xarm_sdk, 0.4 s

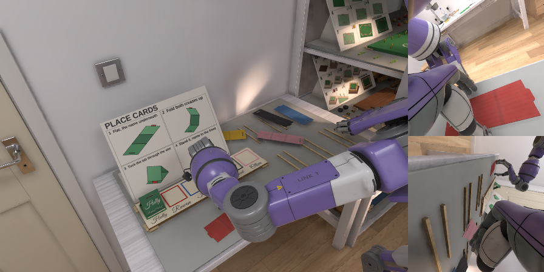R 421 -189 871, 87 6 -50, -10 99 -4, 0, tips 22 44 81, 17 47 124, 6 44 74, -10 40 66. L 372 385 835, 0 0 -100, 94 33 0, 76, tips 15 -1 125, 21 -92 125, 4 -93 125, -12 -93 122. Base. Camera -77 703 1531, 71 -40 -58, -54 -84 -9
right.set_servo_cartesian([421.0, -188.6, 871.2, -175.2, 60.1, -170.2])
right.set_gripper_position(0)
right.move_thumb(21.6, 44.0, 80.5)
right.move_index(17.4, 46.7, 124.1)
right.move_middle(5.9, 43.8, 74.4)
right.move_ring(-9.7, 39.8, 66.4)
left.set_servo_cartesian([371.6, 385.4, 835.2, -179.9, 0.3, 109.3])
left.set_gripper_position(676)
left.move_thumb(15.0, -1.3, 124.5)
left.move_index(20.7, -92.3, 125.1)
left.move_middle(3.9, -93.0, 125.5)
left.move_ring(-12.2, -93.1, 121.7)
base.move(0.0, 0.0, 0.0)

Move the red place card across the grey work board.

right.move_thumb(21.5, 44.1, 80.6)
right.move_index(17.1, 47.4, 124.7)
right.move_middle(5.9, 43.7, 75.0)
left.set_servo_cartesian([371.4, 386.2, 829.6, -180.2, 0.2, 98.1])
left.set_gripper_position(677)
left.move_thumb(15.1, -0.8, 124.4)
left.move_index(20.7, -92.4, 125.9)
left.move_ring(-12.2, -93.8, 121.8)
base.move(-0.2, -0.1, 0.0)
